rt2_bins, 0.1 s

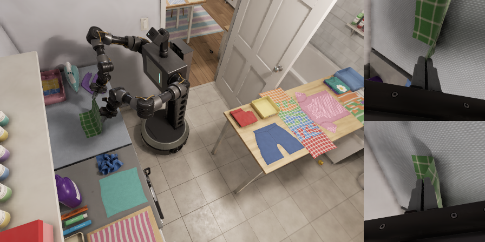R 592 -128 984, 57 -3 -82, -81 12 -57, 2. L 627 103 984, 55 -13 -83, -82 12 -56, 2. Base. Camera 758 1024 2238, -40 -40 -83, -80 59 9

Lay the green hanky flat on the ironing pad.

0 123 129 121 129 128 128 249 123 129 121 128 128 128 249 128 128 128
